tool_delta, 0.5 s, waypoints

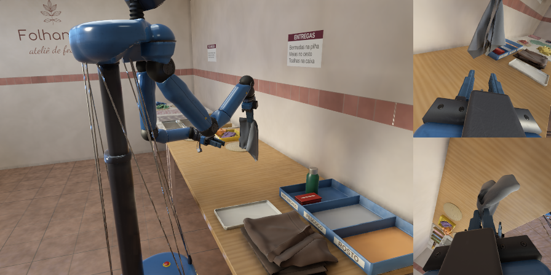R 229 358 1580, 14 93 34, -44 37 -82, 10. L 69 533 1692, 84 22 -50, -51 0 -86, 35. Base. Camera 720, -1 28 96, 100 4 0

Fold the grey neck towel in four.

R500500500500500500495 L504500509500502500503 B500500500
